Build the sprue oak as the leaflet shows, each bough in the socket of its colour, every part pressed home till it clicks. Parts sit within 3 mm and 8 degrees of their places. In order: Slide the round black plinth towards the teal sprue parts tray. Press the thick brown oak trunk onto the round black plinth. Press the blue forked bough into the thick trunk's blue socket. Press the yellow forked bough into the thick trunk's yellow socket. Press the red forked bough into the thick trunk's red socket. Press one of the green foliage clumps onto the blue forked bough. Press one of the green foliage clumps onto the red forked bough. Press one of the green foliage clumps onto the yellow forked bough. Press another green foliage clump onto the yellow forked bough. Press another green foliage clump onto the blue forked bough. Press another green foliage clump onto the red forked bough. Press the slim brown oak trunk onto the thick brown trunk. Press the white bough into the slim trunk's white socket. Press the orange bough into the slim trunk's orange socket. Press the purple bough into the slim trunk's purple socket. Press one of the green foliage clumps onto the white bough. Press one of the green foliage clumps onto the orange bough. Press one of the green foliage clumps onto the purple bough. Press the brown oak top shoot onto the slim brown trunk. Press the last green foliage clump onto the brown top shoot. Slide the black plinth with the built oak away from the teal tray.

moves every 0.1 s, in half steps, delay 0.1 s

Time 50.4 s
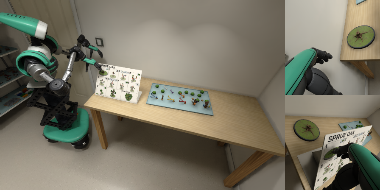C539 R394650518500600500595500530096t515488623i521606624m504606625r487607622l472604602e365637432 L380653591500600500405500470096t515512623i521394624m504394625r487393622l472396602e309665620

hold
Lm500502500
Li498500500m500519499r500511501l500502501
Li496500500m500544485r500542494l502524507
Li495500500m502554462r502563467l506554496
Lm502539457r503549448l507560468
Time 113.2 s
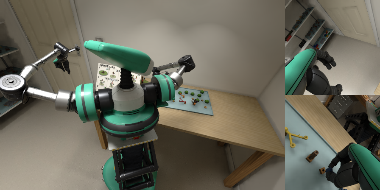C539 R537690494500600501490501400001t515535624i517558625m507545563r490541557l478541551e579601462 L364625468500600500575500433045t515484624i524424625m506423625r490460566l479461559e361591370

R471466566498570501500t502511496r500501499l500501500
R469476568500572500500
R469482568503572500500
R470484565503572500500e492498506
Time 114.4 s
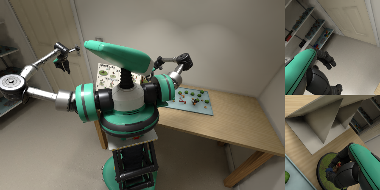C539 R519679532501600500400501499001t515535624i517558625m507545563r490542556l478542551e575600465 L364625468500600500575500433045t515484624i524424625m506423625r490460566l479461559e361592370

R467492572502570499500e476492511
R466496573502568499500e462492520
R469506560504556499500e461494521
R480520539504538499500e473500514
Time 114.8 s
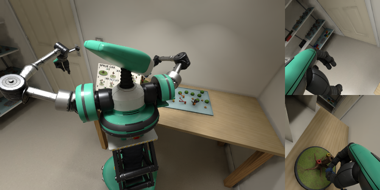C539 R512677549501600499414502552001t515535624i517558625m507545563r490542556l478542551e567599469 L364626468499600500575500433045t515484624i524424625m506423625r490460566l479461559e361592370

R491522520503522500500e488506507
R498514507502510499500
hold
hold
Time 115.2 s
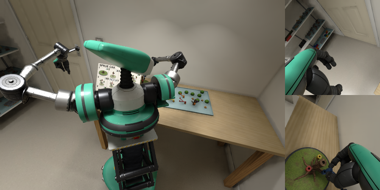C539 R510681553501600500423501563001t515535624i517558625m507545563r490542556l478542551e565600471 L364625468499600500575500433045t515484624i524424625m506423625r490460566l479461559e361591370

hold
R502502499502500499500
R500504497506500498500
R500506497506500498500
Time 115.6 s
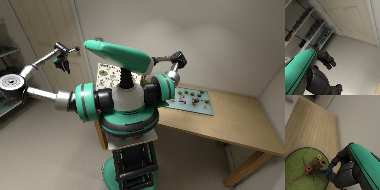C539 R510681553502600501423501563001t515535624i517558625m507545563r490542556l478542551e565599470 L364626468500600500575500433045t515484624i524424625m506423625r490460566l479461559e361591370

R499508498503500498500
R500508500
R500510500
hold
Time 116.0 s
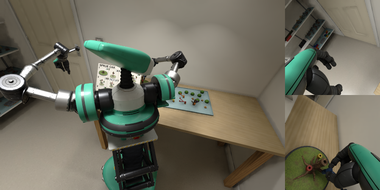C539 R510682552504600504423501563001t515535624i517558625m507545563r490542556l478542551e565599470 L364625468500600500575500433045t515484624i524424625m506423625r490460566l479461559e361591370

hold
hold
hold
hold
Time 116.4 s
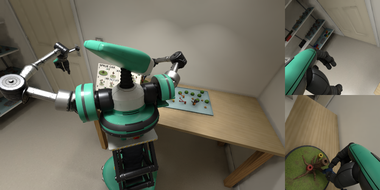C539 R510683552504600503423501563001t515535624i517558625m507545563r490542556l478542551e565599471 L364625468500600500575500433045t515484624i524424625m506423625r490460566l479461559e361591370

Rt503511497r500501500
hold
hold
R500502500
